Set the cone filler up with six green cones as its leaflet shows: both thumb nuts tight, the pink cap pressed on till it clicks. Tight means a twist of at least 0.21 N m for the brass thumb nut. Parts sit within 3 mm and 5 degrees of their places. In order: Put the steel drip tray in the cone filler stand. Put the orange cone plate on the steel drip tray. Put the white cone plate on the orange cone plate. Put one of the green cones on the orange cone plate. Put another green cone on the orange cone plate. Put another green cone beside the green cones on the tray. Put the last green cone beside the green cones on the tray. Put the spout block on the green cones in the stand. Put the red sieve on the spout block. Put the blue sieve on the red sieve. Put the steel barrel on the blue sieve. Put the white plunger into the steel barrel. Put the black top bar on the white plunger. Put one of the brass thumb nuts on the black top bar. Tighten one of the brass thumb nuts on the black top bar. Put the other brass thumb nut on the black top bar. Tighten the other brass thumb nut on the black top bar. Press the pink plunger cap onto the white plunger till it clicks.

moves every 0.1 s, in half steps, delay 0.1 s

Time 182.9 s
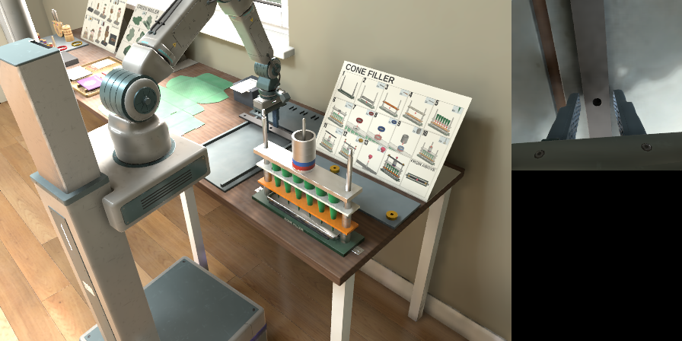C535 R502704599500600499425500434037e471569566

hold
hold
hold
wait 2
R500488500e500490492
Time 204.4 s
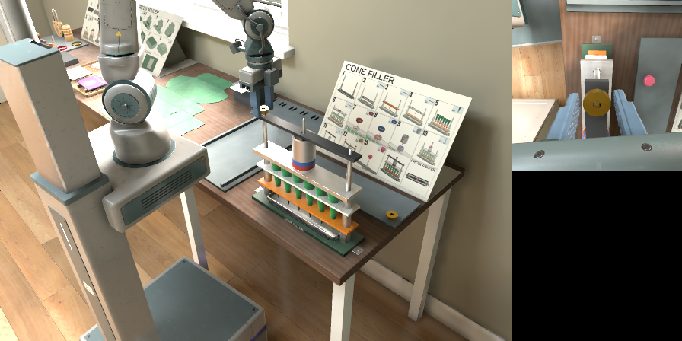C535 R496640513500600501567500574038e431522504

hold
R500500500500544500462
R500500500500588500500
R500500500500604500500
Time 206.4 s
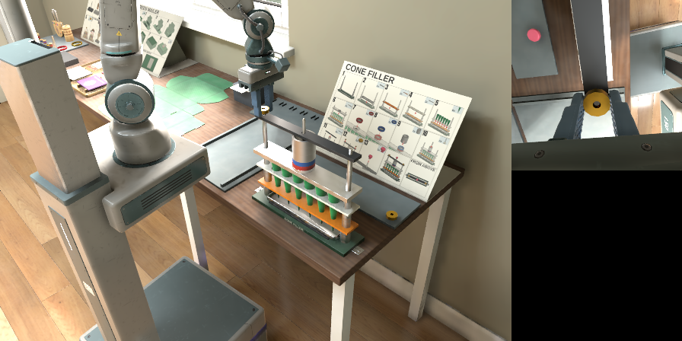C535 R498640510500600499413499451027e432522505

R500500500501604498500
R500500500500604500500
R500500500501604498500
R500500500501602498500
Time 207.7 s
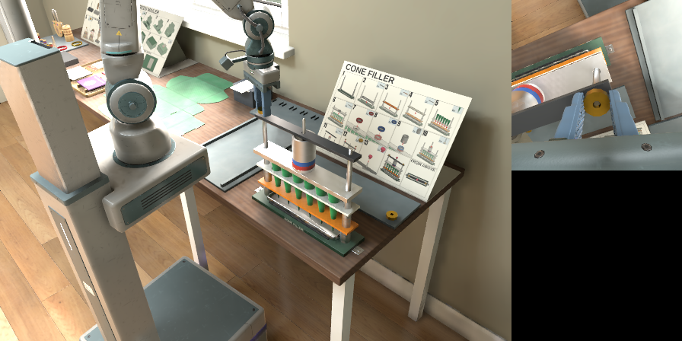C535 R496640511499600500458499591027e432522506

hold
hold
R500498500500492500500
R500498500500456500500
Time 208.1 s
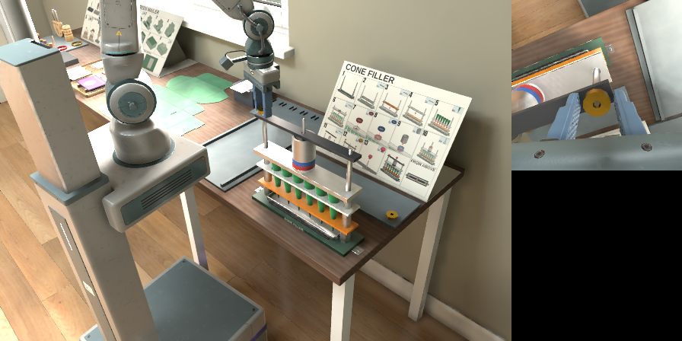C535 R496640511499600500457499590038e431522506

R500500500500416500500
R500502500500398500500
R500500500500396500500
R500500500500396500500
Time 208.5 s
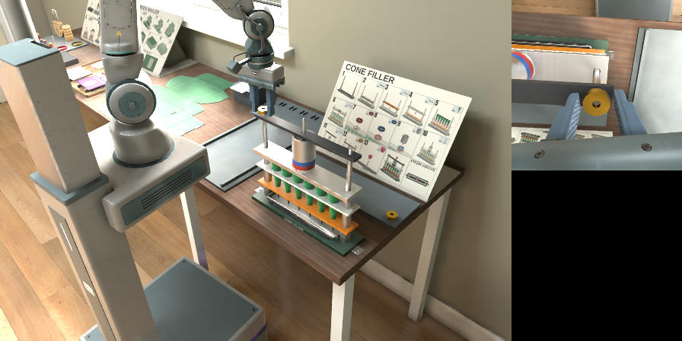C535 R496640511499600500413499549038e431522506

R500500500500396500500
R500500500500396500500
R500500500500396500500
R500500500500396500500
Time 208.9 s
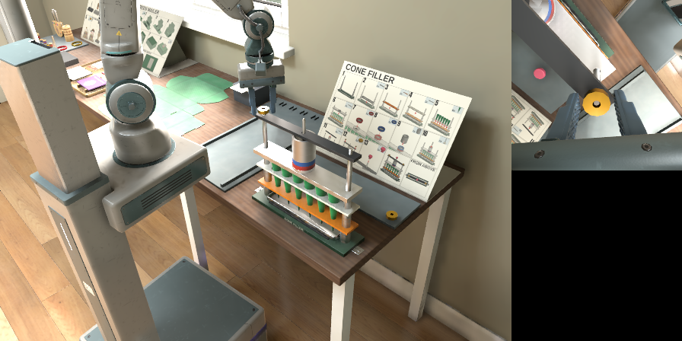C535 R497640510500600499404500472038e431522505

R500500500500396500500
R502500501500396500500
R500500500500396500500
R500500500500396500500
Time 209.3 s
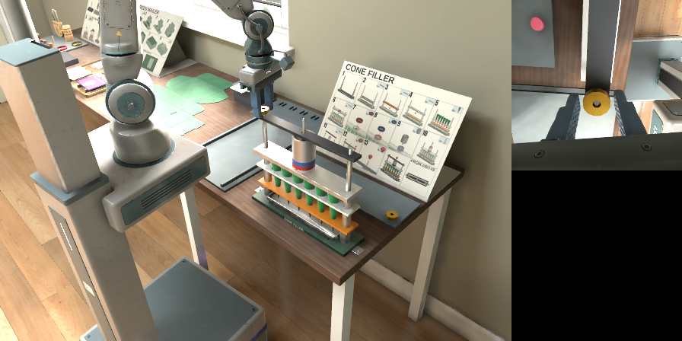C535 R499640511501600499452500412038e431522505

R501500498500396500500
R500500500498396499500
R500500500498394499500
R500500500500394500500
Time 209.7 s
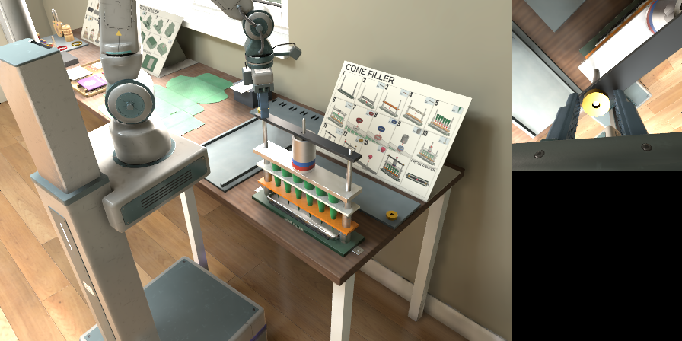C535 R499640512501600499529499404038e431522505

R500500500499396502500
R500500500499396502500
R500500500500396500500
R500500500500396500500
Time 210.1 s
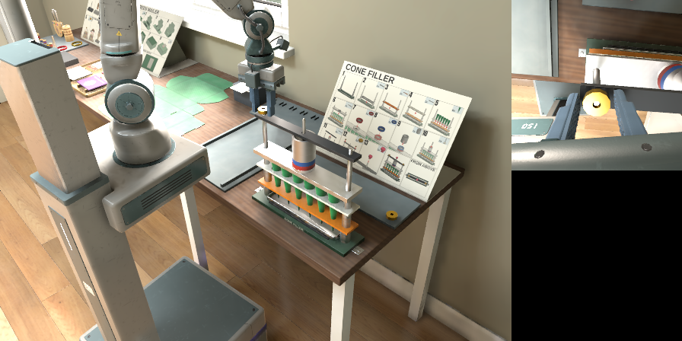C535 R498640513500600500589500454038e432522505

R500500500500396500500
R500500500500396500500
R500500500500396500500
R500498500500396500500
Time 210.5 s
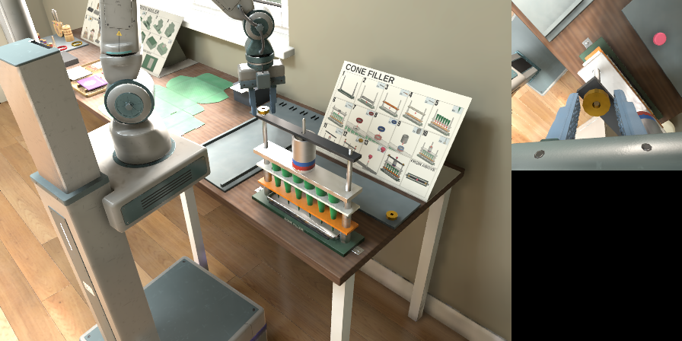C535 R497640513500600501595500531038e432522505

R500500500500396500500
R500500500500396500500
R500500500500402500500
R500500500500440500500
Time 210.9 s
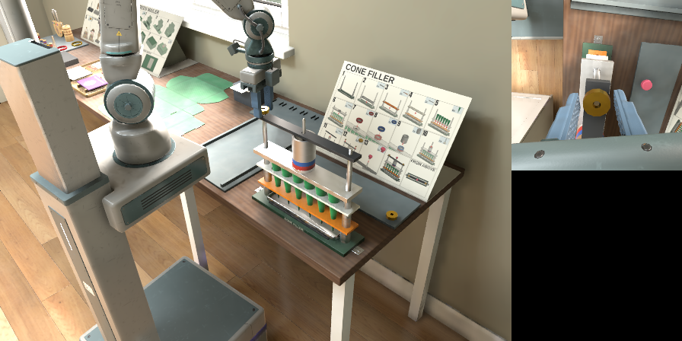C535 R496640513500600500545500589038e432522505

R500500500500480500500
hold
hold
R500500500500544500462
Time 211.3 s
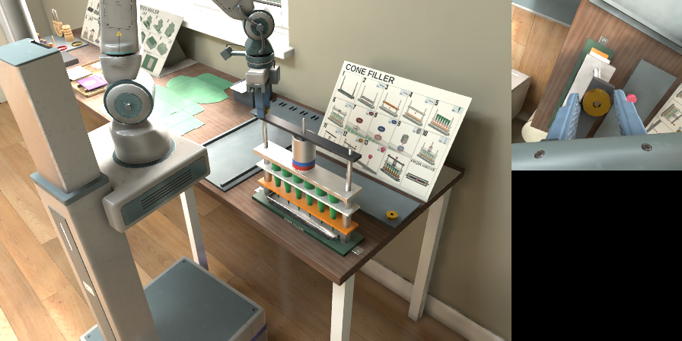C535 R496640512500600500529500596038e432522505

R500500500500588500500
R500500500500602500500
R500500500500602500500
R500500500500604500500
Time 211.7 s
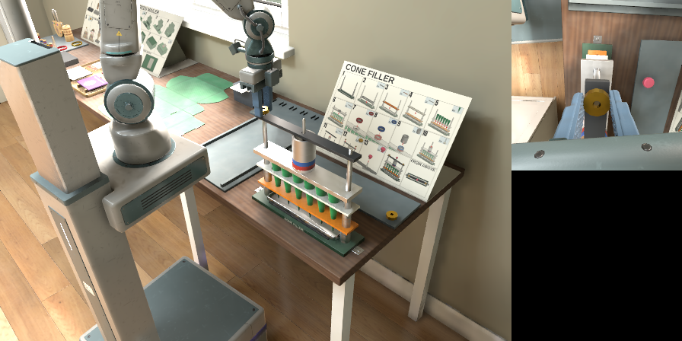C535 R496640513500600501579500562028e432522505

R500500500500604500500
R500500500500604500500
R500500500500604500500
R500500500500604500500
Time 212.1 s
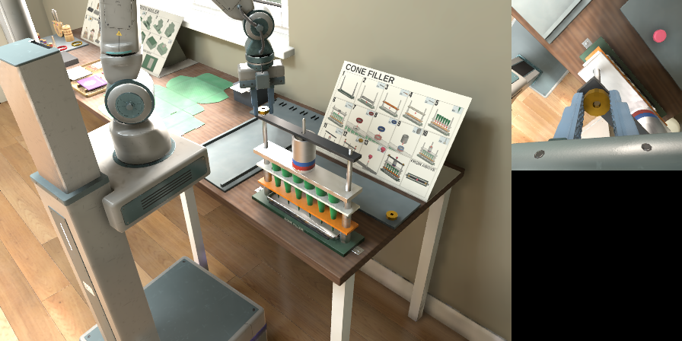C535 R497640513500600500599500487028e432522505

R500500500500602500500
R500500500498602499500
R500498500498604499500
R500498500501604498500
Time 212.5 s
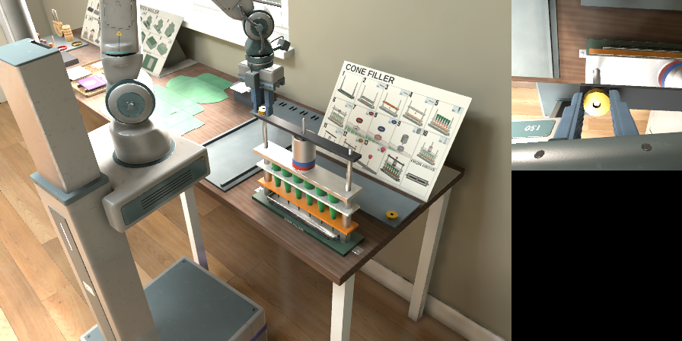C535 R498640513501600499562499421028e432522506

R500500500501604498500
R500500500500604500500
R500500500500604500500
R500500500501602498500
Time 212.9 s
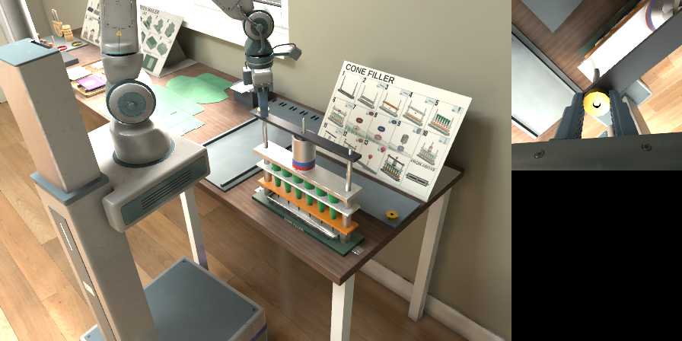C535 R499640512500600499487499401027e432522506

R500500500501602498500
R500500500500604500500
R500500500500604500500
R500500500501604498500
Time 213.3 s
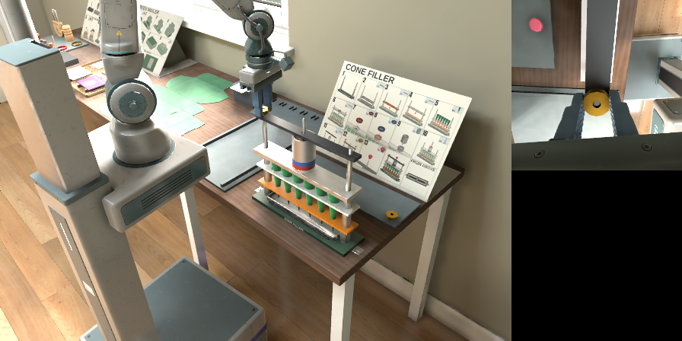C535 R498640511500600499421499439027e432522506

R500500500501604498500
R500500500500602500500
R500500500500602500500
R500500500501604498500
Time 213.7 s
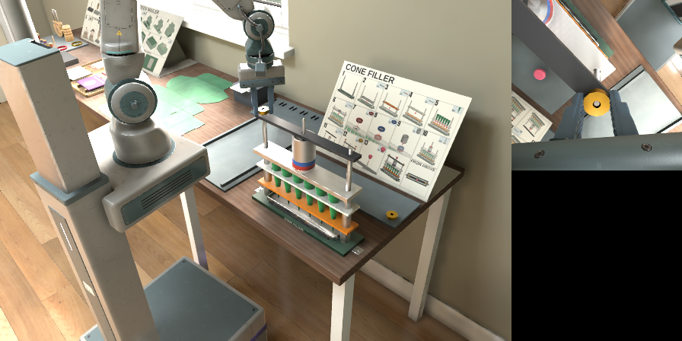C535 R497640510499600499401499512027e432522506

R500500500500604500500
R500500500498604499500
R500500500498596499500
R500498500500560500500
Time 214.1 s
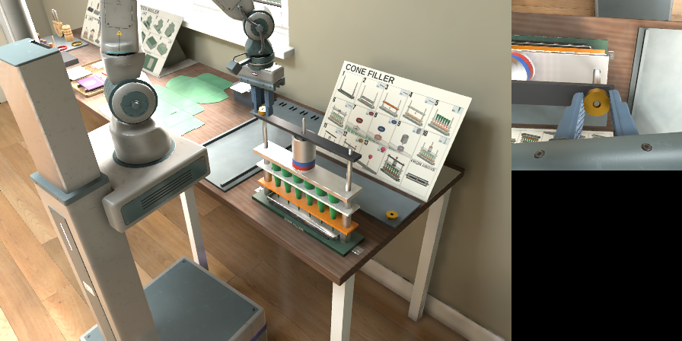C535 R496640511499600500438499578027e432522507

hold
hold
hold
hold
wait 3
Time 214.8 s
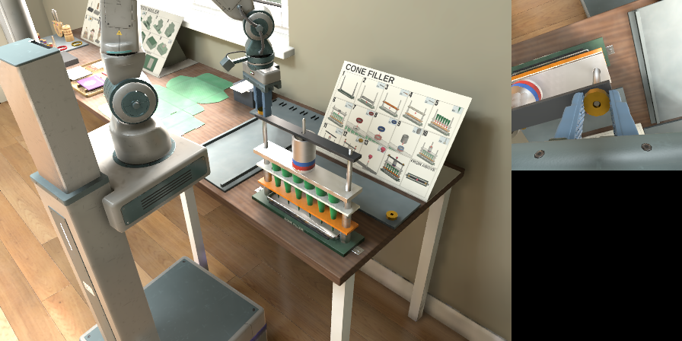C535 R496640511499600500452499588027e432522507

R500496500500502500515
R500496500500502500511
hold
R498500499
R500502500500476500500
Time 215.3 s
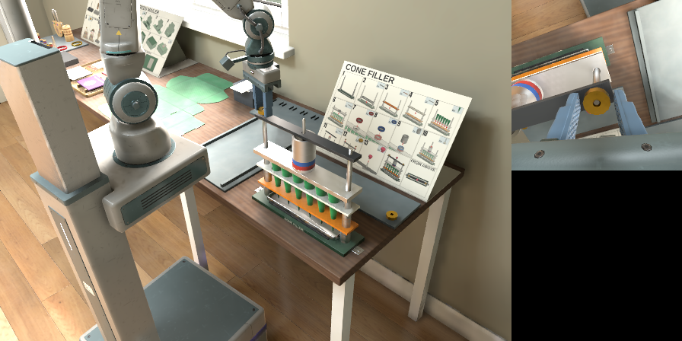C535 R496640511499600500453499588038e431522506

R500500500500434500500
R500500500500404500500
R500500500500396500500
R500500500500396500500
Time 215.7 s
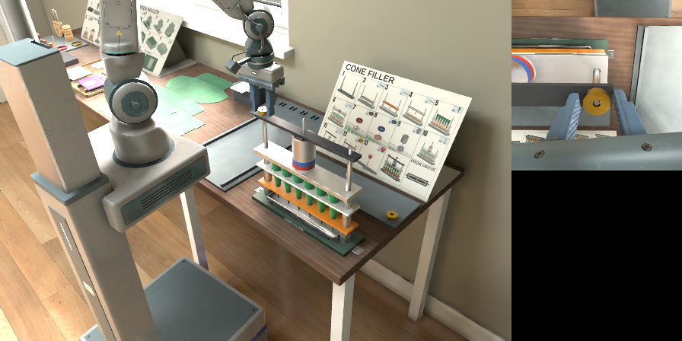C535 R496640511499600500415499553038e431522506

R500500500500396500500
R500500500500396500500
R500500500500396500500
R500500500500396500500
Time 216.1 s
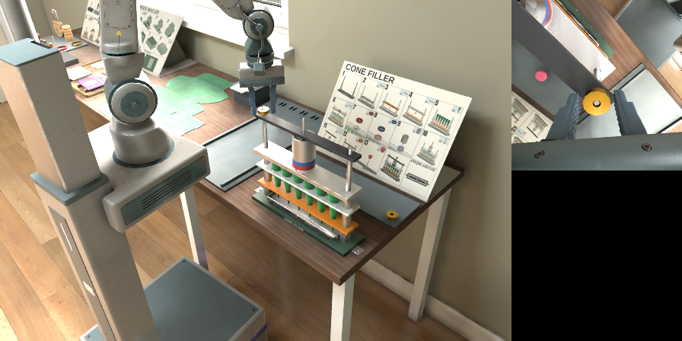C535 R497640510500600499403500477038e431522506

R500500500500396500500
R500500500500396500500
R500500500500396500500
R500500500498394499500
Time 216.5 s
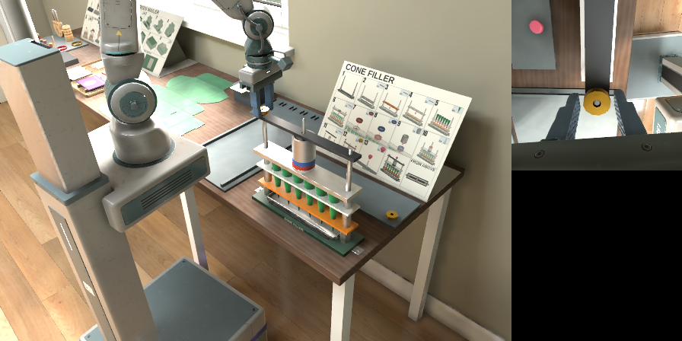C535 R498640511500600499448500414038e431522506

R500500500498394499500
R500500500500396500500
R500500500499396502500
R500500500499396502500
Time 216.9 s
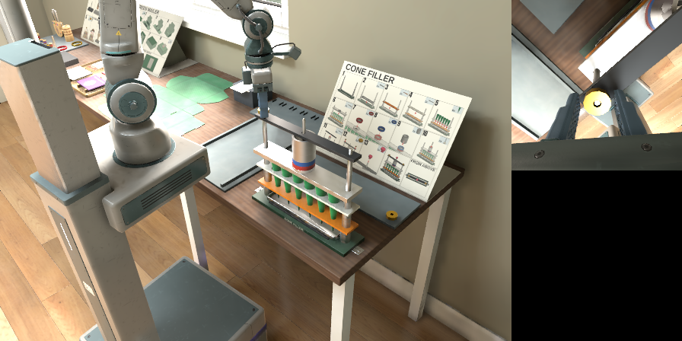C535 R499640512501600500525499403038e431522506

R500500500500396500500
R501500498500396500500
R501500498500396500500
R500500500500396500500
